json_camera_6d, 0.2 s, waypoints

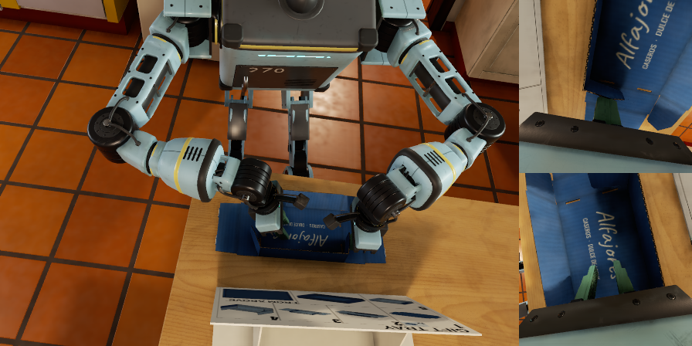R 56 129 1044, 35 55 76, -4 82 -57, 30. L 215 165 1024, -9 57 82, 4 -82 57, 0. Base. Camera 942, 9 -57 -82
{"right": {"position": [0.056, 0.129, 1.044], "rotation": [0.937, -0.169, -0.307, -0.039, 0.821, -0.570], "gripper": 0.030}, "left": {"position": [0.215, 0.165, 1.024], "rotation": [-0.995, -0.083, -0.052, 0.039, -0.820, 0.571], "gripper": 0.000}, "base": [0.000, 0.000, 0.000]}

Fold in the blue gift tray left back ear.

{"right": {"position": [0.056, 0.136, 1.054], "rotation": [0.940, -0.162, -0.301, -0.039, 0.824, -0.566], "gripper": 0.030}, "left": {"position": [0.205, 0.163, 1.025], "rotation": [-0.995, -0.084, -0.053, 0.039, -0.822, 0.568], "gripper": 0.000}, "base": [0.000, 0.000, 0.000]}
